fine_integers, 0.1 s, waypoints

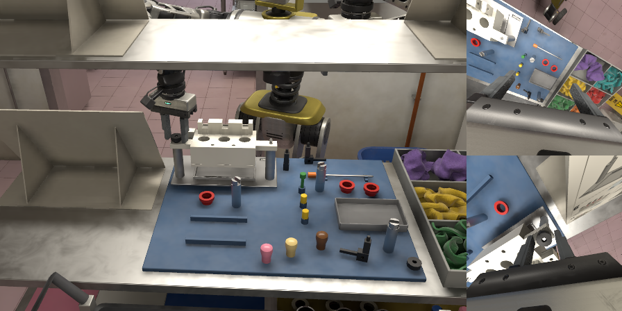R 489 -120 1029, 0 0 -100, 1 -100 0, 40. L 340 280 1224, 0 0 -100, -55 83 0, 110. Base. Camera 1380 448 1637, -77 -35 -54, -40 91 -2
48931,-12000,102913,-31392,-154,-13,4014,33990,28045,122401,-9014,30055,33,11000,0,0,0

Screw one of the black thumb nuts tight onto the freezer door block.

48906,-11990,102975,-28889,-12312,6,4078,33997,28020,122406,-9012,30053,33,11000,0,2,-3
